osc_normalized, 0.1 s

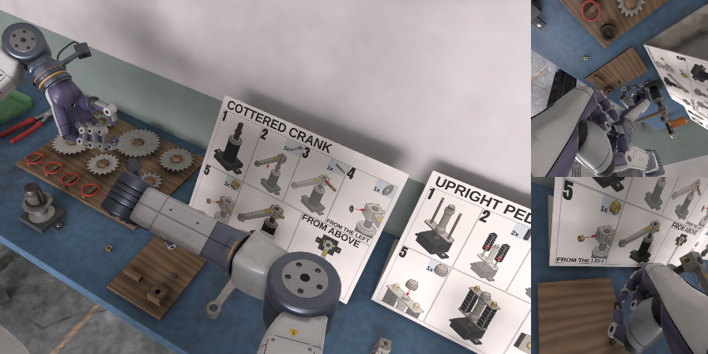R 516 130 61, 0 6 -100, 77 -63 -4, 3, tips 17 33 106, 18 59 108, 6 44 66, -10 42 58, -22 41 53. L 532 294 269, 1 -100 0, 17 0 99, 14, tips 17 -27 107, 17 -67 108, 6 -43 75, -10 -40 66, -21 -40 59. Base. Camera 109 -196 775, 66 28 -70, 48 -87 10

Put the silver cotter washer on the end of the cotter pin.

[0.021, -0.028, 0.067, 0.113, 0.007, -0.004, 1.00, 0.000, 0.000, 0.000, 0.000, 0.000, 0.000, 0.000, 0.000, 0.000, 0.000, 0.000, 0.000, 0.000, 0.000, 0.000, 0.000, 0.000, 0.000, 0.000, 0.000, 0.000, 0.71, 0.000, 0.000, 0.000, 0.000, 0.000, 0.000, 0.000, 0.000, 0.000, 0.000, 0.000, 0.000, 0.000, 0.000, 0.000, 0.000, 0.000, 0.000]
